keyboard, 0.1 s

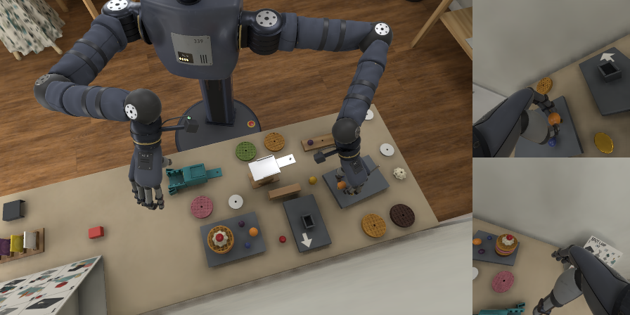R -199 671 205, 0 100 0, -13 0 -99, 96, tips 15 -12 123, 21 106 124, 4 106 125, -13 107 122, -28 104 102. L 338 874 261, 0 100 0, -54 0 84, 19, tips 14 -31 124, 23 -65 126, 6 -64 125, -10 -43 56, -22 -42 51. Camera 932, -2 92 38, 100 2 0

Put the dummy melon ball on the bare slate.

L> f2 s1 x15
